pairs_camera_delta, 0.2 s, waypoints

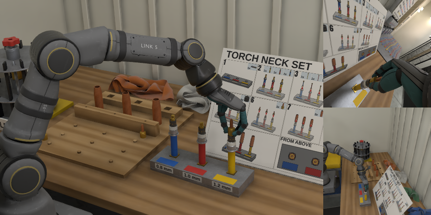R 169 53 1307, 3 89 46, 93 14 -33, 10, tips 12 28 105, 18 51 106, 3 50 105. Base. Camera 792, -5 -89 -45

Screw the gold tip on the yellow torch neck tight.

position x=+3 y=-1 z=-1 rotation rx=+0.5 ry=+34.9 rz=+16.4 grip=-10 thumb thumb_x=+3 thumb_y=+13 thumb_z=-4 index index_x=-1 index_y=-8 index_z=-2 middle middle_x=+0 middle_y=-4 middle_z=-2 | base forward=+0 left=+0 turn_left=+0.0
